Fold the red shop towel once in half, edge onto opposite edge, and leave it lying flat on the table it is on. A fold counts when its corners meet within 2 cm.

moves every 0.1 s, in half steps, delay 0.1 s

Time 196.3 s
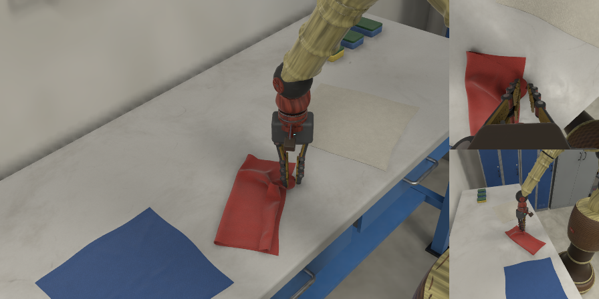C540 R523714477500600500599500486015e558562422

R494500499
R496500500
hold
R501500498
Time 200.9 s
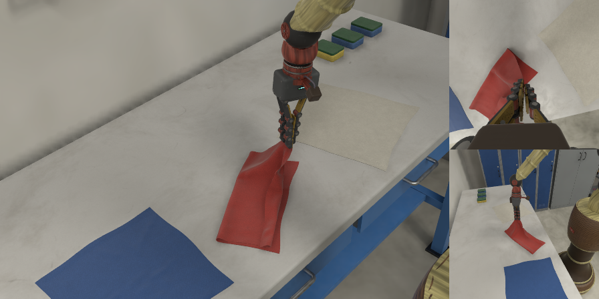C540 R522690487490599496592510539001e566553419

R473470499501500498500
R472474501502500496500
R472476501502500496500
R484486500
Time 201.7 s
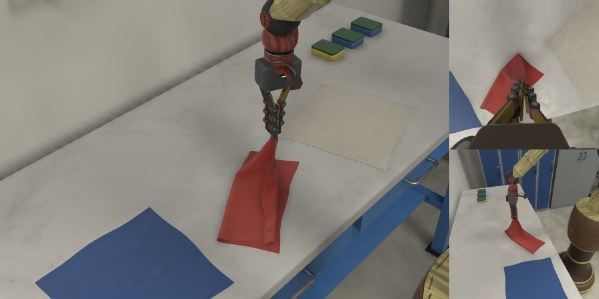C540 R514684488493600497592507538001e563552417

hold
hold
hold
hold
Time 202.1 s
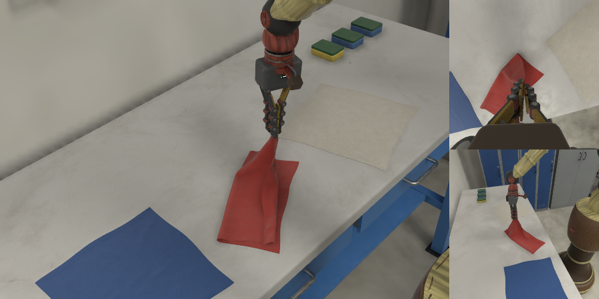C540 R514684488493600497592507538001e563552417

hold
R486492497501502498500
R471490495502504496500
R462490495503506495500
R463494493501508494500
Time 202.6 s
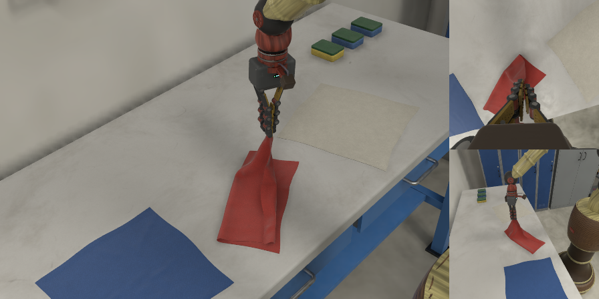C540 R510683487495600498593506537001e561552417

R462496495502508496500
R463498496502510496500
R466500495502512496500
R467500498502512496500
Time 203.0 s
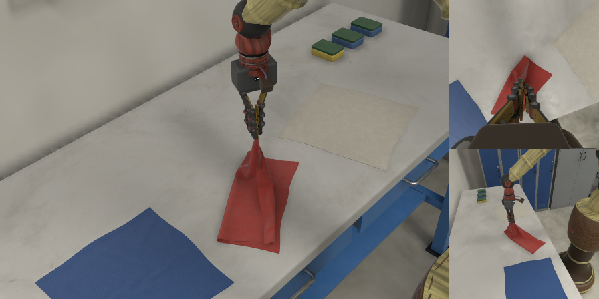C540 R502683487499600499595502530001e556554417

R479500497
hold
hold
hold
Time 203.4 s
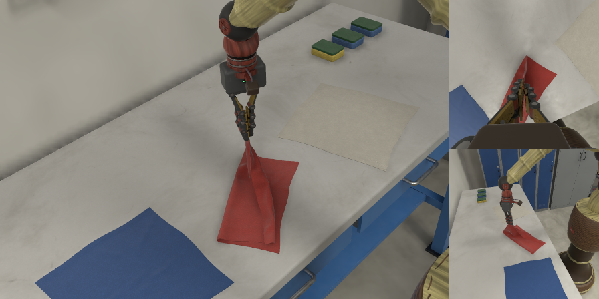C540 R498684487500600500597500526001e553556417

hold
hold
hold
R504496500
R504496500
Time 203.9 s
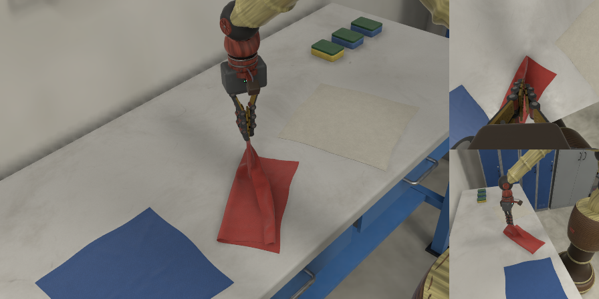C540 R498684487500600500597500526001e553556417

hold
hold
R511508501
R520516502498496504500
R527520501499494506500
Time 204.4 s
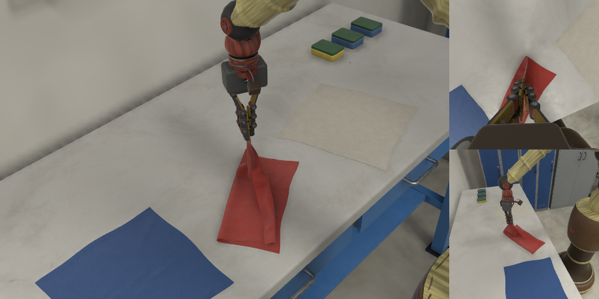C540 R499684487500600500597500526001e553556417

R531514501498492508500
R537512500497490510500
R537512502497490510500
R537516502497490510500
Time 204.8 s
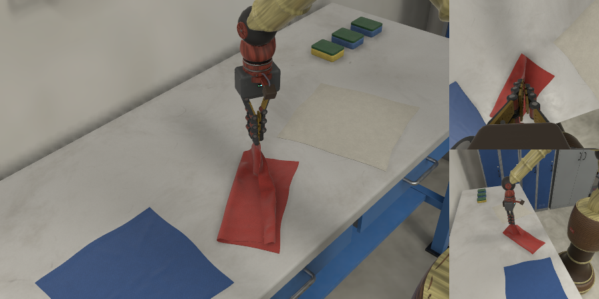C540 R505688487494600498595506531001e557556419

R537520504496488511500
R536522506496488511500
R535524508496490511500
R534526505494490511500
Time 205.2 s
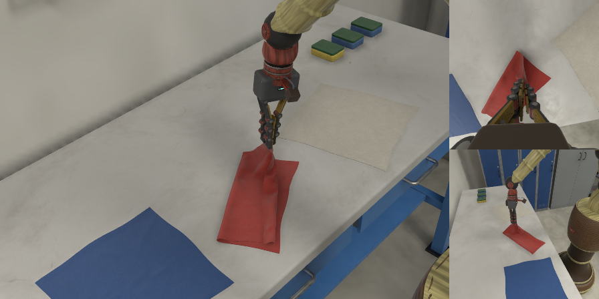C540 R513693489486599494591515539001e563558423

R532528504494490511500
R529528505496490511500
R528530504496490511500
R525532505494490511500
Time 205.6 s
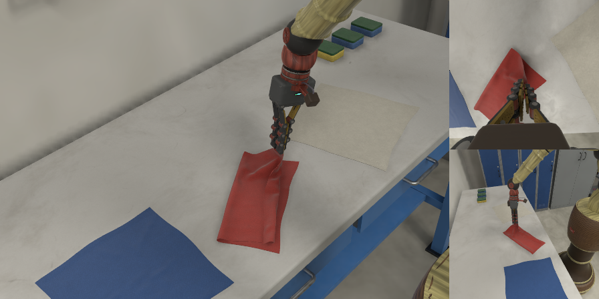C540 R518699490480597490587523544001e566560427

R522532505494492511500
R518532505495496509500
R514532503496500507500
R511530501497500505500
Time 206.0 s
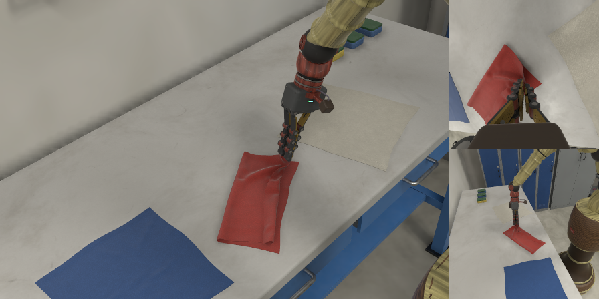C540 R523707491473595484582532547001e570568434

R507528499
R505514498501500503500
R501502498
hold
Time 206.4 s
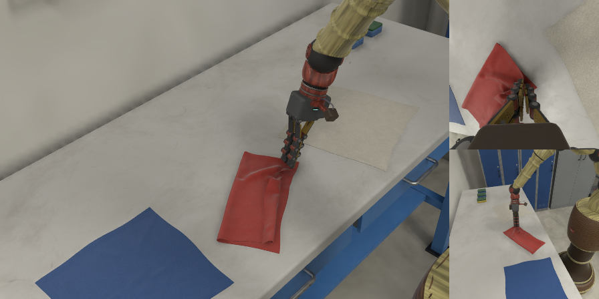C540 R524713492471594483582534547001e570571436

hold
hold
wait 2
R498496495
hold
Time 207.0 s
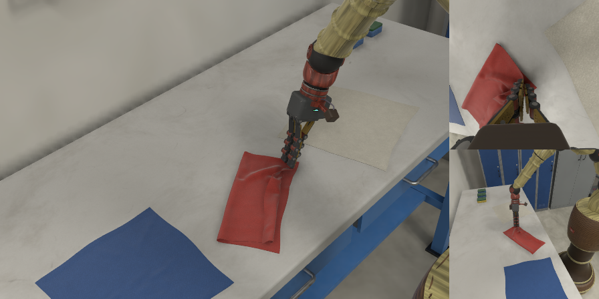C540 R524713492470594483582534547001e571570436

hold
hold
R499496497500500500514
hold
hold
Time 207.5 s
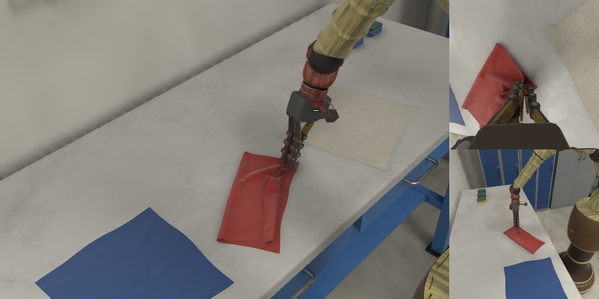C540 R524712492470594483582534547001e570570436

hold
hold
hold
R501498498501500498500
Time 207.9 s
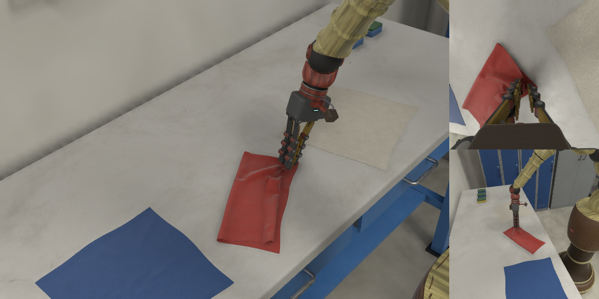C540 R524712492470594483582534547016e570570436

R504496500506500489500
R510492503512500479500
R515492506517500473500
R522496510518500471500
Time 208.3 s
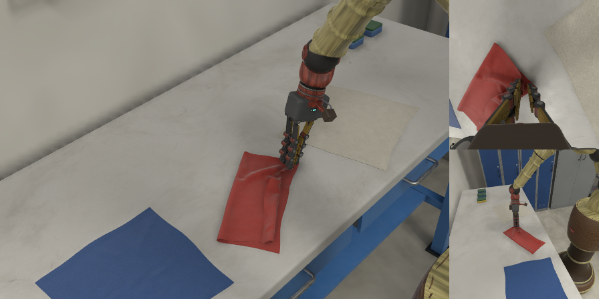C540 R526712493480597488584524548016e567568433

R527496513518500471500
R526490515515500474503
R516476509510506482500
R505462503505512491508
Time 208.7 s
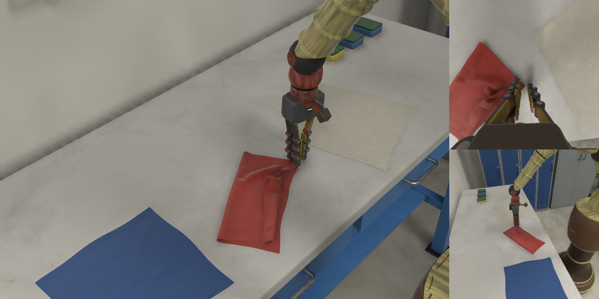C540 R530712495496600498587504550016e564566431

R496454491502520496500
R487454482501528498512
R474460465501532498500
R459468450501532498507
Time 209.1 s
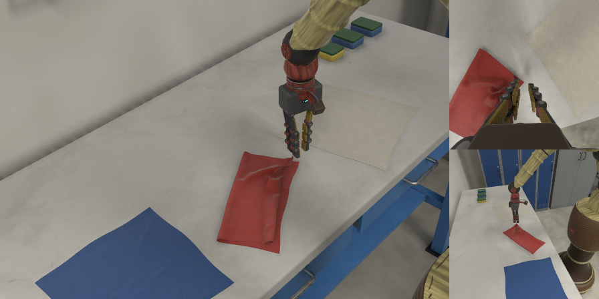C540 R529703493500600501594499534028e564560425

R448476437499532497500
R445482431500534496504
R445492431500534496500
R447498434500534496504
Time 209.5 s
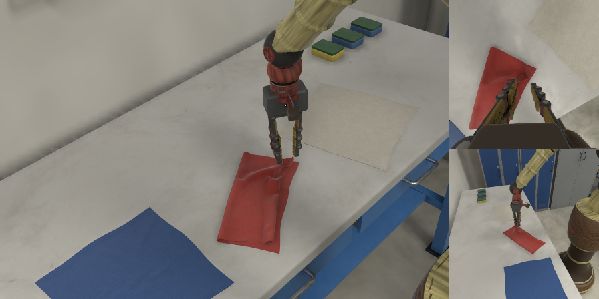C540 R519699482503600501599497514035e559557418

R449508435497532496500
R448514437497532496500
R451522441497528496500
R457524449499524497500
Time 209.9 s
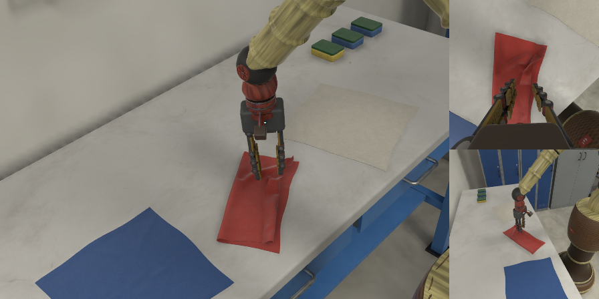C540 R506701468507600499599493487038e550558412

R474516468499514497500
R493506487
hold
hold
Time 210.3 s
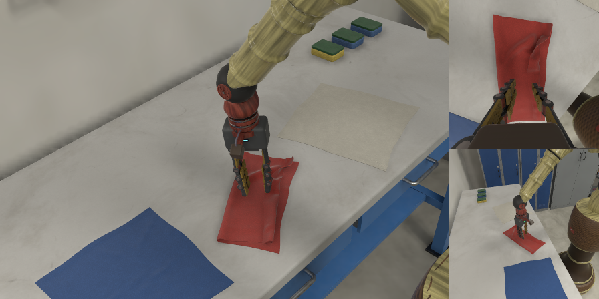C540 R501705462510600499597490479038e546560411

hold
hold
hold
R504496502
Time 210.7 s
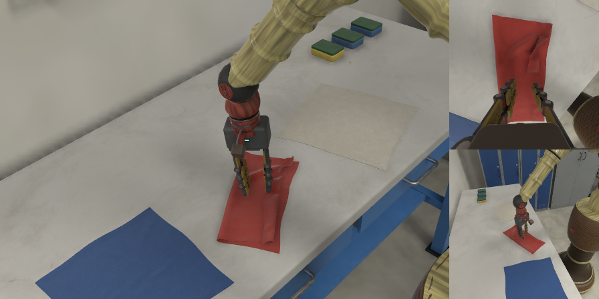C540 R501705462509600498597491479038e546560411

hold
hold
hold
R495504502500500500489
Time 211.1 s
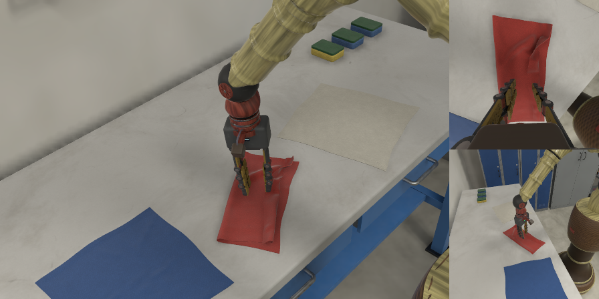C540 R502705462509600498597491479038e546560411

R486514501499500497481
R483526502
R487534502499500497480
R495534502
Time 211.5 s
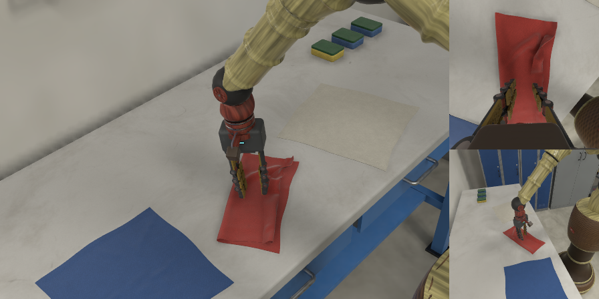C540 R499708463511599498597489480038e543563413

R501528498501500498500
R503514499
R504502500500500500508
R508500498499500502500
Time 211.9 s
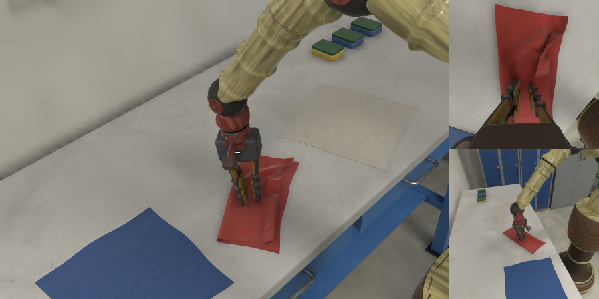C540 R498714463512599498597488479018e541567414

R511500497500500504516
R515500497
R515498497501500503522
R515500497501500503500
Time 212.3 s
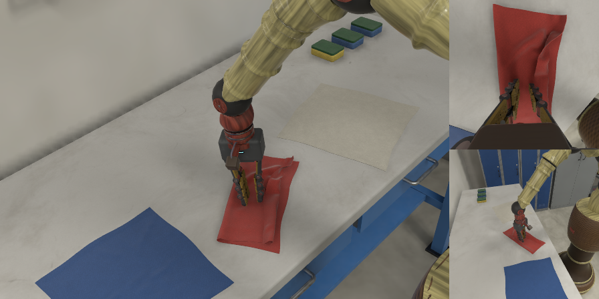C540 R499713463510599498597490479026e542566414

R513500498501500503517
R513500498501500503500
R513500498501500503511
R515500497
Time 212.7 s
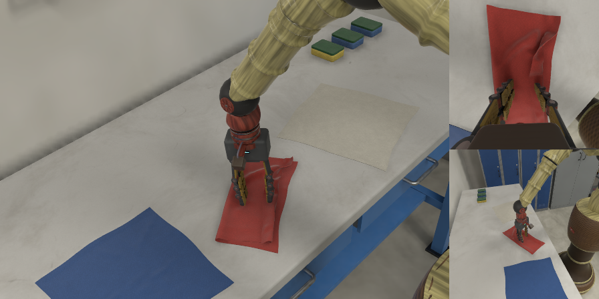C540 R501713463508600499598492479050e544565414

R515500497500500500513
R514502496
R514502496499502502513
R514502496
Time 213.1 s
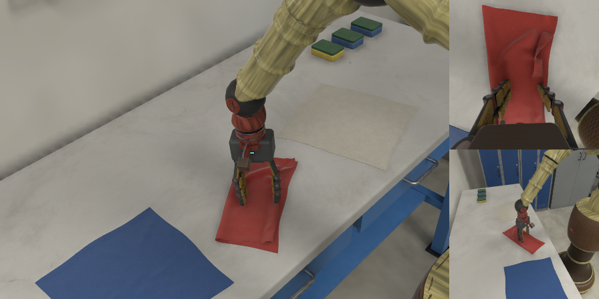C540 R503714462507600499598493480067e545564414

R514502496500500500500
hold
hold
hold
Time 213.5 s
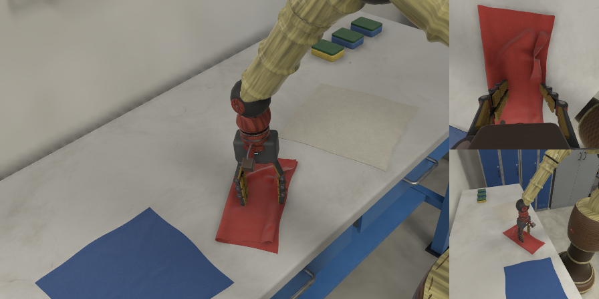C540 R505714462505600499598495479075e546563414

R507490499
R507480499499500497492
R504474502499500497500
R499476502500500496481
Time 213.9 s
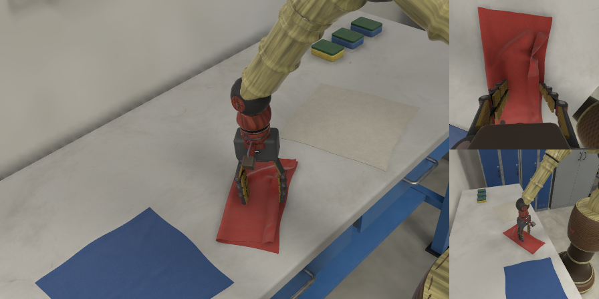C540 R505712462506600499598494479075e547562413

R495484502500500496500
R490492501497500496470
R487494502
R487494502499500497472
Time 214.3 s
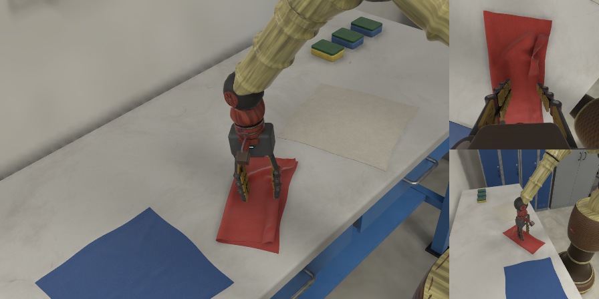C540 R503710462509600498597491479056e546562413

R487496502502500501500
R490500501501500503481
R492508502502500505500
R494514503502500508500
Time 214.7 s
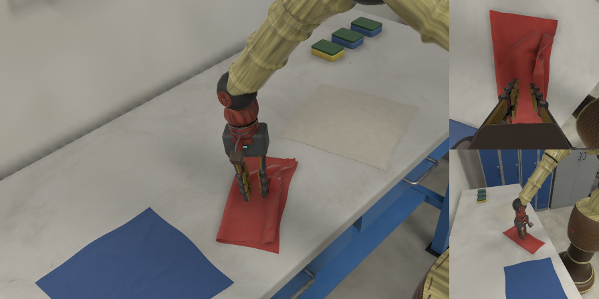C540 R500710463509600498597491479024e545563413

R499520502
R502518501500500504500
R503510499
R503502499500500500506
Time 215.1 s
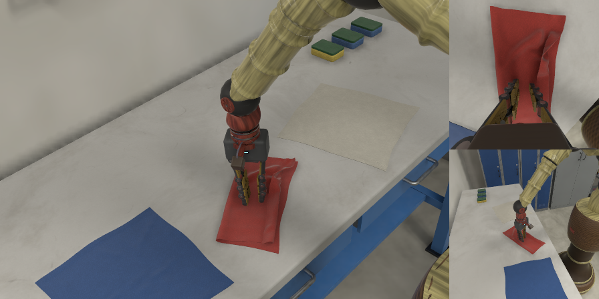C540 R499714463505600499598495479024e544565414

R506500497500500500500
R511500497501500503513
R514500496
R514498496500500500520
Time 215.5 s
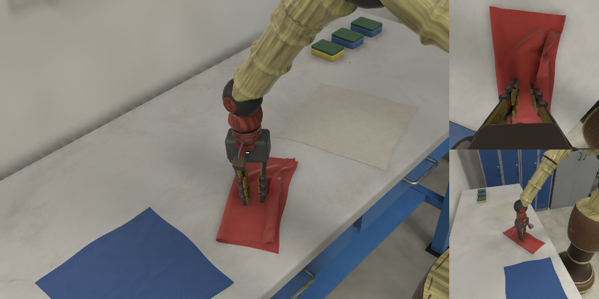C540 R500714463504600500598496479024e545565414

R513498498
R513500498500500500520
R511500497
R511500497500500500510
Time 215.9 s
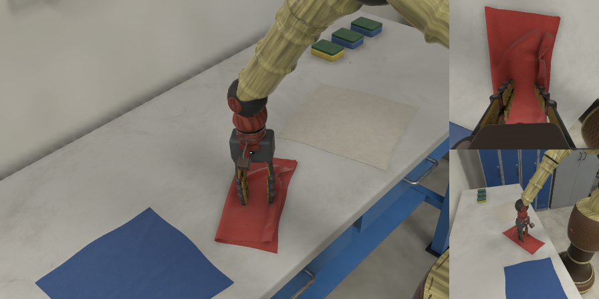C540 R502714462503600500598497479052e546564414

R513500498
R513500498500500500510
R513500498
R513500498500500500511
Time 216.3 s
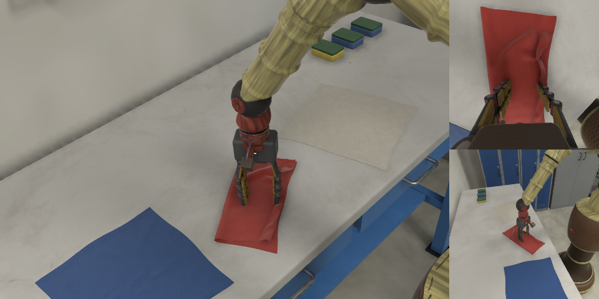C540 R503714462503600500598497479064e547563414

R513500498
R511500497500500500511
R511500497
R511500497500500500510
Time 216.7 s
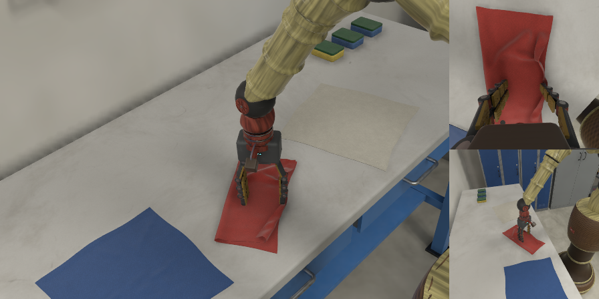C540 R505714462503600500598497479079e548563414

R513500498
R513502498500500500510
R511502497
R511502497500500500511
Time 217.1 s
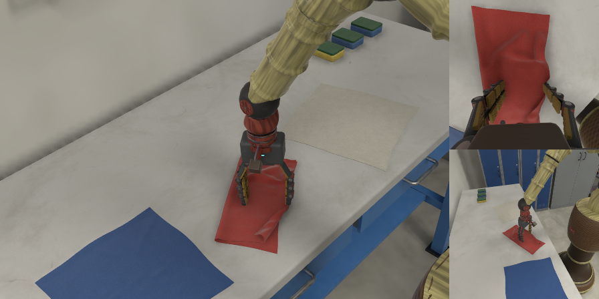C540 R507715461502600500598498479092e548562414

R511500497
R510502499
R507500499
hold
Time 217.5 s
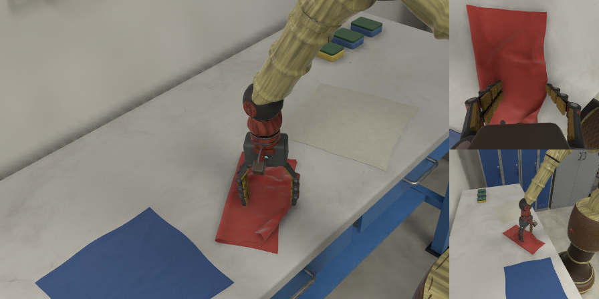C540 R509716461502600500598498479101e549562414

hold
hold
R502488501499500497497
R502476501499500497495
R500468500
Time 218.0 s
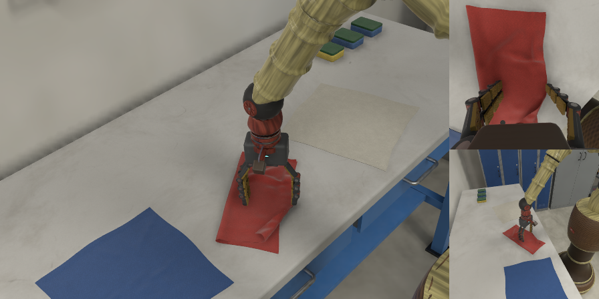C540 R509715461503600500598497479100e549562414

R500468496499502497500
R494470490499508497492
R487472486498512499480
R483476481498516499500
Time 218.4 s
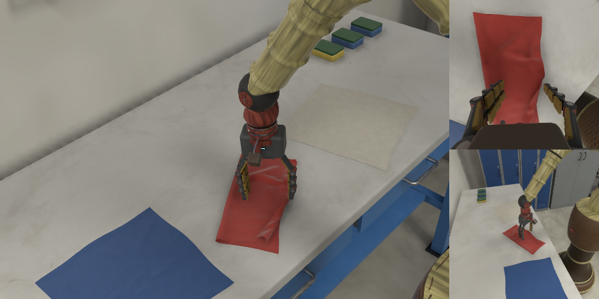C540 R507708459504600499597496474085e550558410

R482478479498518499479
R481480476500522500500
R481484473500522500485
R483490472500522500500
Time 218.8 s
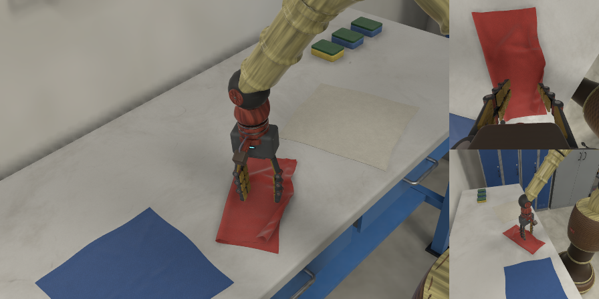C540 R503705455505600498592495462064e549557408

R483494472500522500480
R482496474499524502500
R481498473499526502484
R481500471500526500500
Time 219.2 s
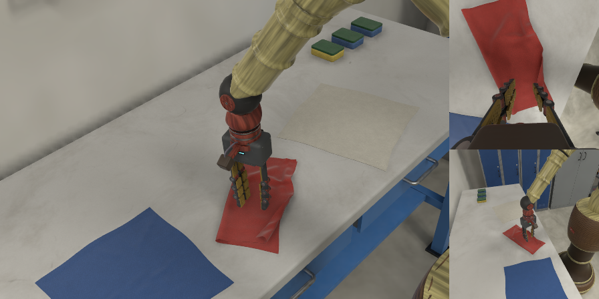C540 R499704450504600498585495447041e547556405

R483502472500524500500
R492500482499516502500
hold
R503496499
